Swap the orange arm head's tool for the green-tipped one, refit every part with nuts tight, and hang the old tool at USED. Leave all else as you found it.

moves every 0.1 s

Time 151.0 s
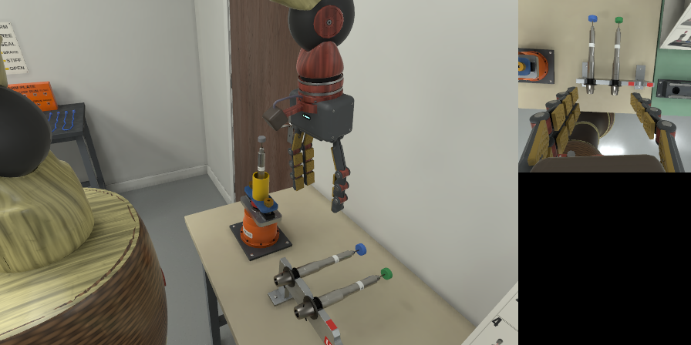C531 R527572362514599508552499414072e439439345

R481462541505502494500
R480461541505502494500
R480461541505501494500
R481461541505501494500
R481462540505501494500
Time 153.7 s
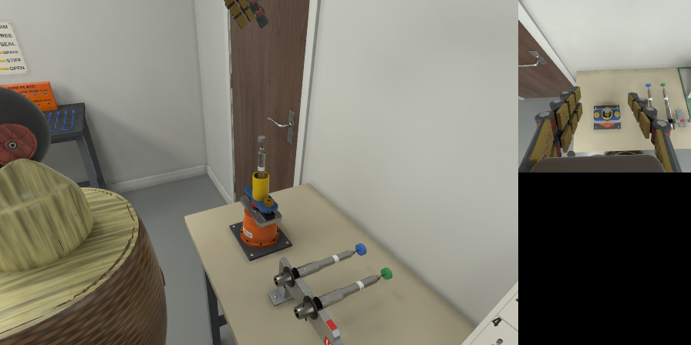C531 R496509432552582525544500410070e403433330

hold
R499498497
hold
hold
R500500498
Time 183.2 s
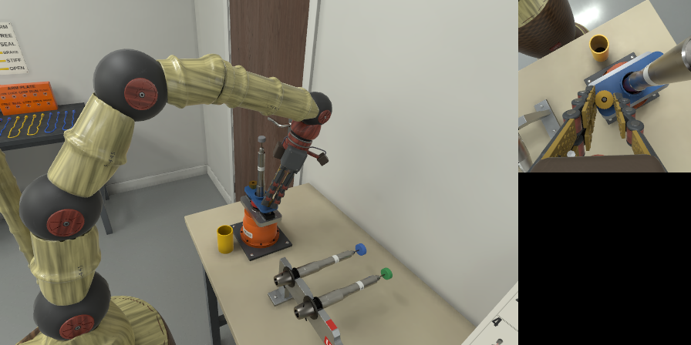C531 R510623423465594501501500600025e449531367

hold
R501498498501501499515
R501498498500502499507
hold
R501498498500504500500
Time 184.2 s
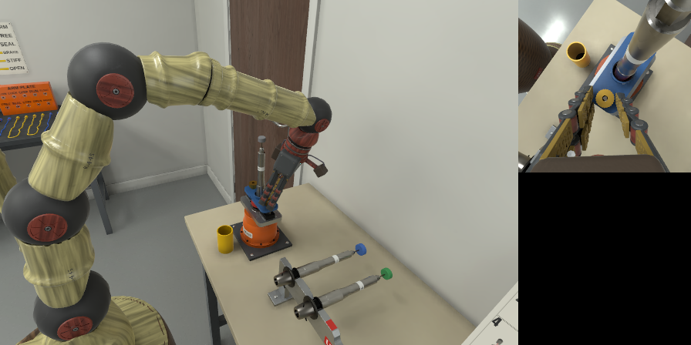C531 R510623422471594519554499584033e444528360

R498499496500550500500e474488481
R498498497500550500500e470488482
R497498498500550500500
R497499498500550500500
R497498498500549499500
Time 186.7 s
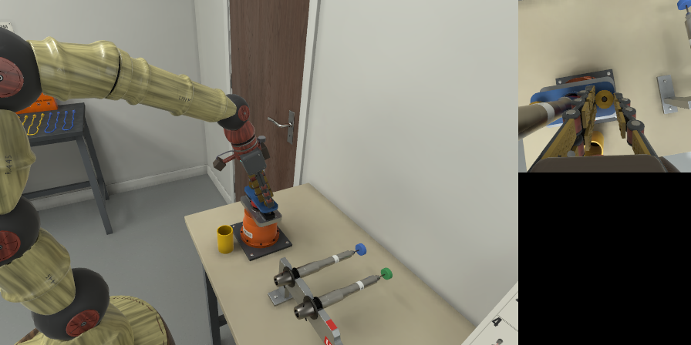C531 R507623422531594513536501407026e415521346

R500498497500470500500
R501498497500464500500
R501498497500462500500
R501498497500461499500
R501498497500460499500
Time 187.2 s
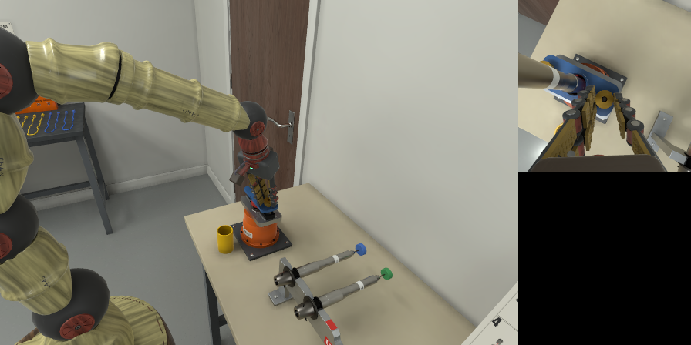C531 R508623421517594530585502447026e415521344

R502498498500457499500
R502498498500454499500
R502498499500452498500
R502498499500451498500
R502498500500451498500
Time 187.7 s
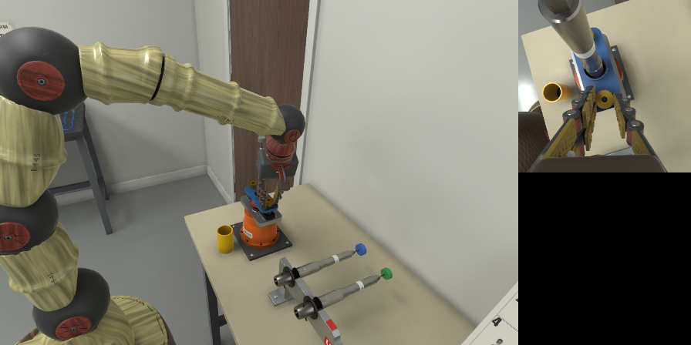C531 R509623421489594534596501528026e427523350

R502498500501450498500
R502498500501450499500
R502498501501450499500
R501498501501451499500
R501498501502452499500
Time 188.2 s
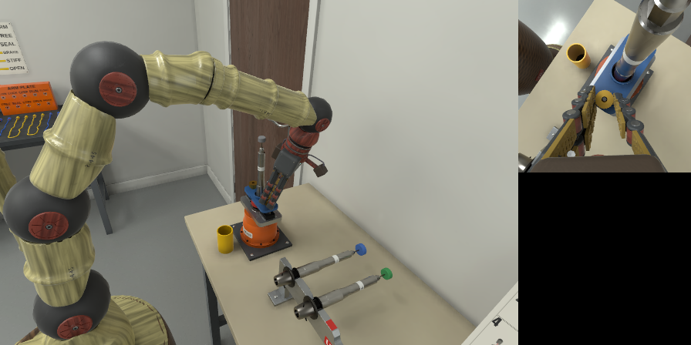C531 R510623422468594513539501592026e444528361

R501498501502459499500
R501498501502468499500
R501498500502482499500
R501498499502493500500
hold
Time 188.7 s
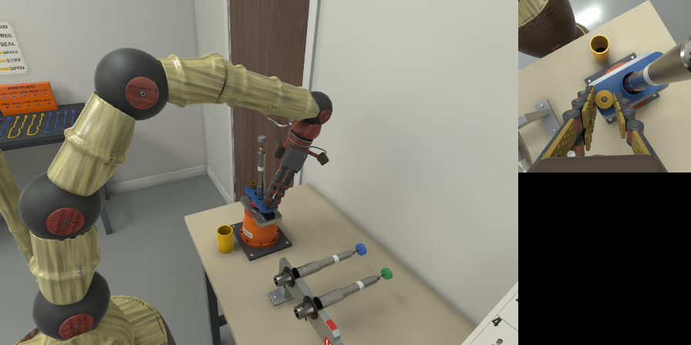C531 R510623423465594501501499600026e449531367

hold
R501498499501501499515
R501498499501501499507
R501498499501502499500
R501498498500505500500
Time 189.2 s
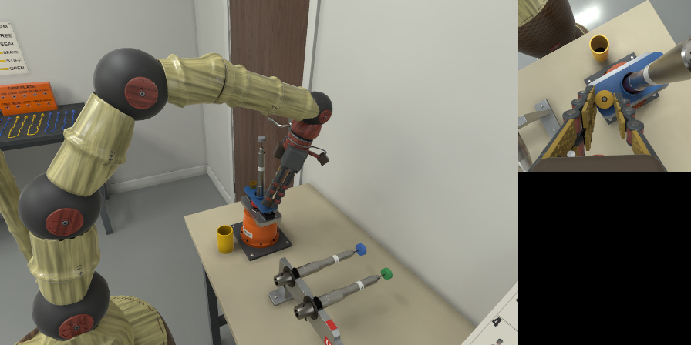C531 R510623423465594501502499600026e449531367

R501498497500513500500
R501498496501522499500
R499498495500534499500
R498499495500544500500
R498499496500549500500
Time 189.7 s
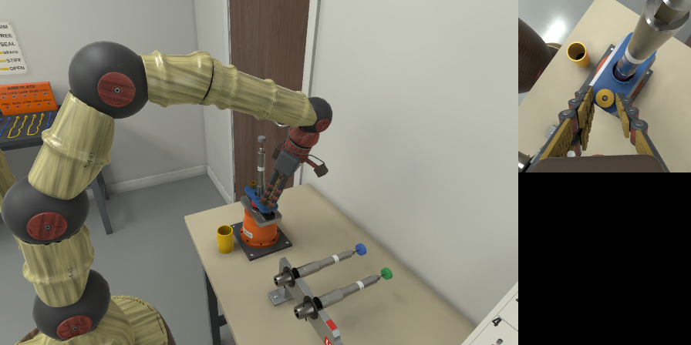C531 R511623422471594519553500584033e444528361

R498498496500550500500
R497498497500550500500
R497498497500550500500
R497498498500550500500
R497498499500549500500
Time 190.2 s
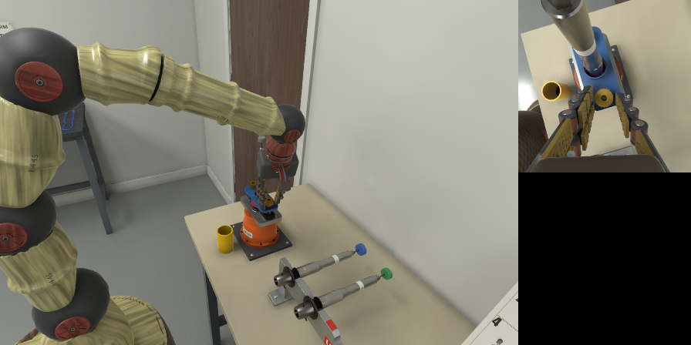C531 R509622421496593535599500511033e427523350

R496499499499549500500
R496499499499548500500
R497498500500545500500
R498498500500542500500
R498498500500540500500
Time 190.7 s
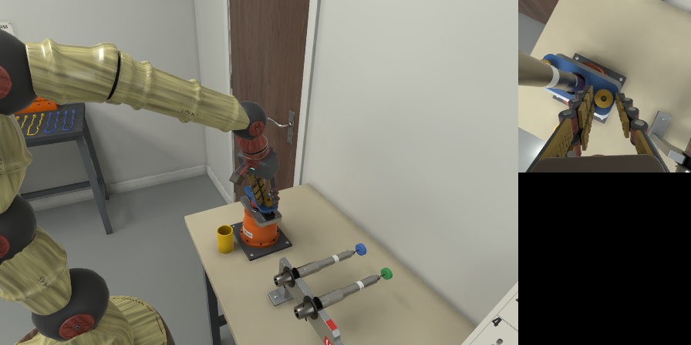C531 R508623421521594527577501436033e415522344

R498498501500540500500
R498498501500539500500
R498498501500535500500
R499499501500528500500
R499499500500517500500
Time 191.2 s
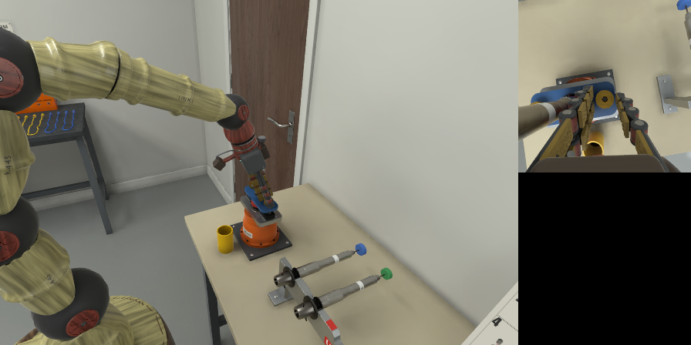C531 R507623423532594510529500404033e415522346

hold
hold
R500498498501500500500
hold
R500498499500500500483
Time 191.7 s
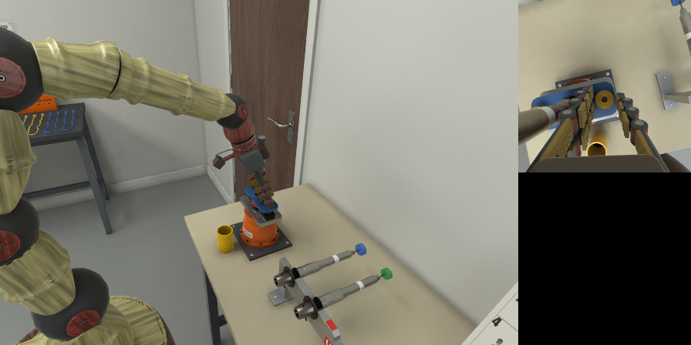C531 R507623422533594510526501403033e415522346

hold
R499498498500499500500
R499499498
R500499498500497500500
R500499498500489500500
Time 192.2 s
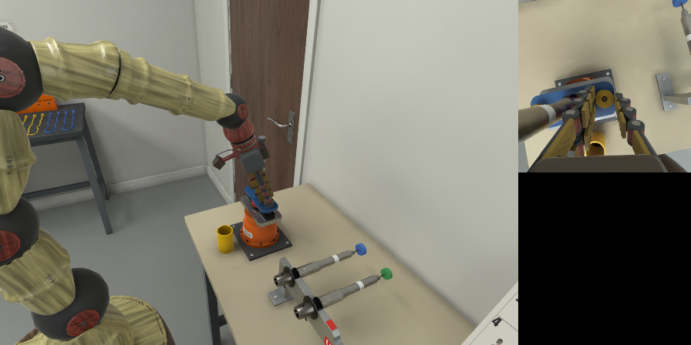C531 R507623422532594510529500404027e415522346

R500499498501480500500
R501499497501471500500
R501499497500465500500
R501499497500461499500
R501499497500460499500
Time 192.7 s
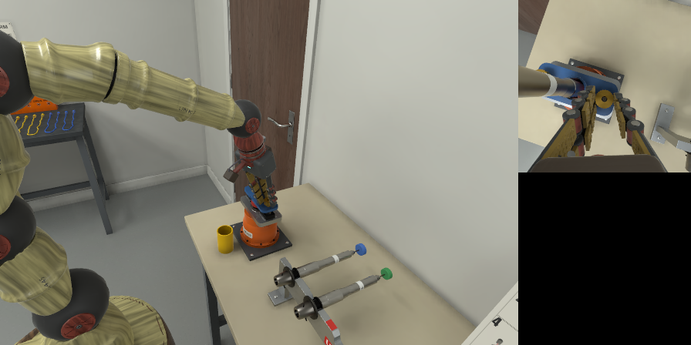C531 R508622422521594528577501436026e414521344

R502499498500460499500
R502498498499458499500
R502498498499455499500
R502498499500452499500
R502498499500451499500
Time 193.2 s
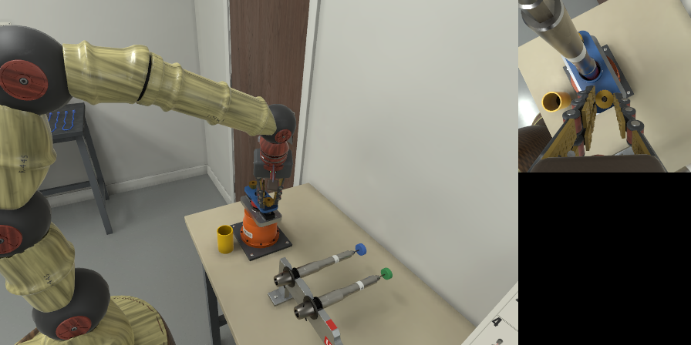C531 R509622421496593535599501510026e423523349

R502498500500450499500
R502498500500450498500
R502498501501450499500
R502498501501451499500
R501498501501451499500
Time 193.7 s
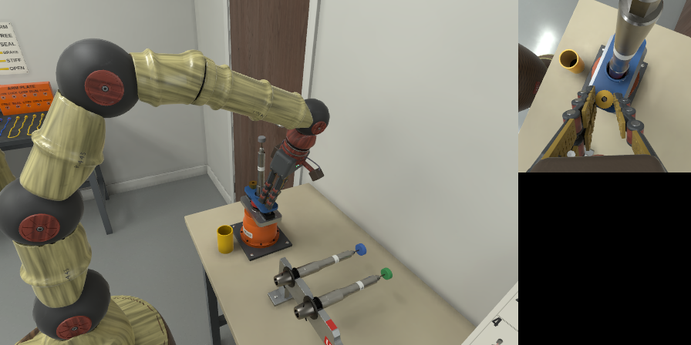C531 R510622422470594519555501583026e441527359

R501498501502451499500
R501498501502458499500
R501498501502468499500
R500498500501482499500
R501498499501493499500
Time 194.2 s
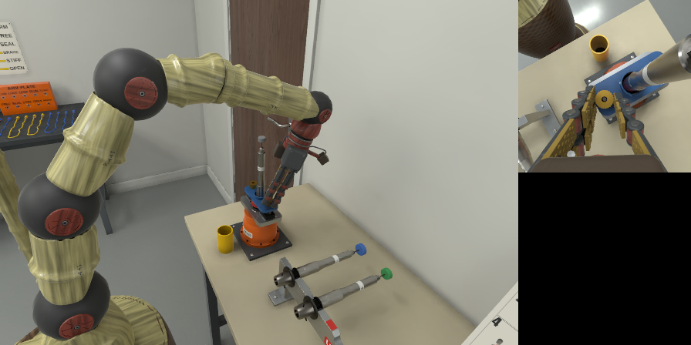C531 R510622423465594501501500600026e449531367

hold
hold
R501498499501501500515
R501498499501501500507
R501498499500502500500
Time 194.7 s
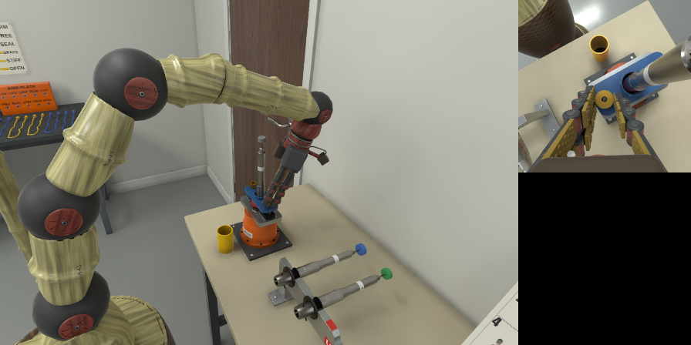C531 R510622423465594501501499600026e449531367

R501498498500504499500
R501498497500512499500
R500499496500522500500
R499499495500535500500
R499498496501544500500
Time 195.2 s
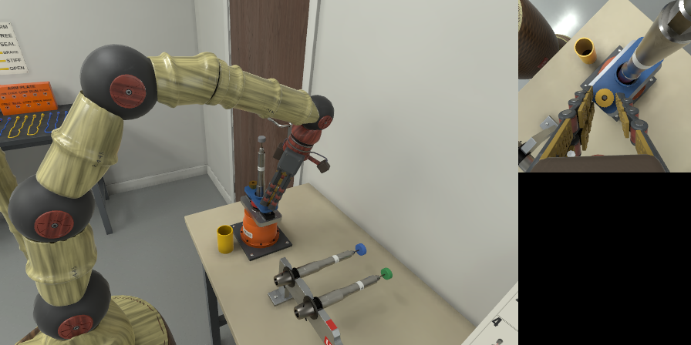C531 R511622422468594514538500592033e446529363

R498497496501549499500
R497498496500550500500
R497499497500550500500
R497499497500549500500
R497498498500549500500
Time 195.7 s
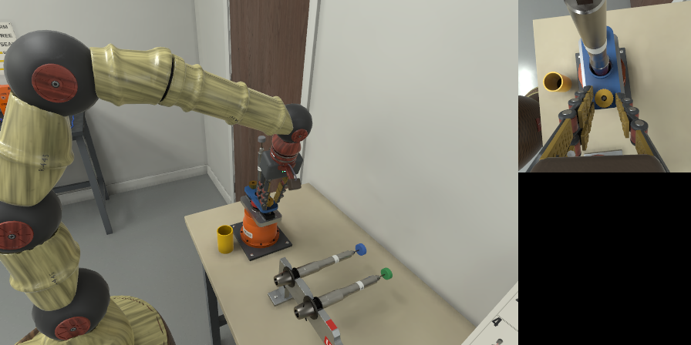C531 R510622421490594534596500529033e431524352

R497498498500549500500
R497498499499549500500
R496498499500548500500
R497498500500545500500
R497498500500542500500
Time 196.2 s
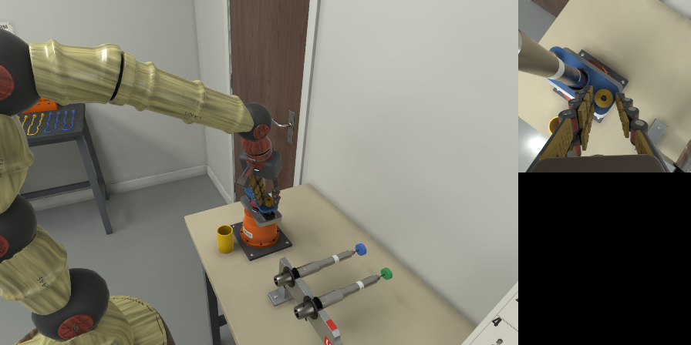C531 R508622421518594530586500448033e416522345

R498498501500540500500
R498499501500540500500
R498499500500540500500
R499498501501535500500
R499498501501528500500
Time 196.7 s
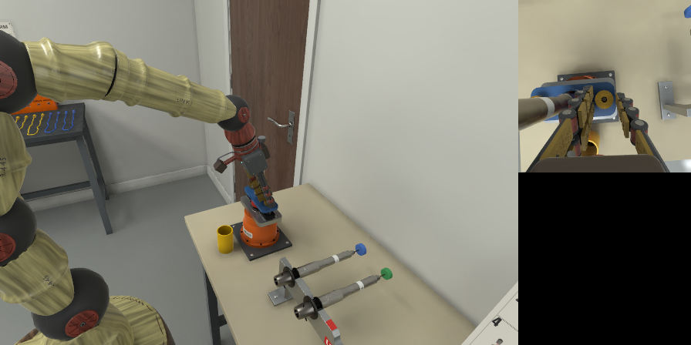C531 R507622422532594514540500408033e414522345

R499498500500517500500
R499499499500507500500
hold
hold
R500498498500499501483
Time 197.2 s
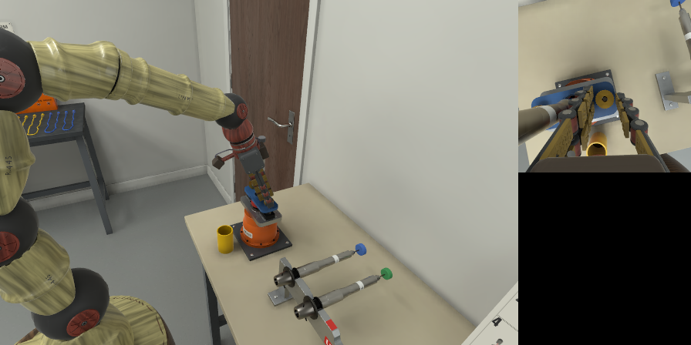C531 R507623422533594510526501403033e415522346

hold
R500499498500498500500
R499499498500496500500
R499498498501489500500
R500498498501480500500
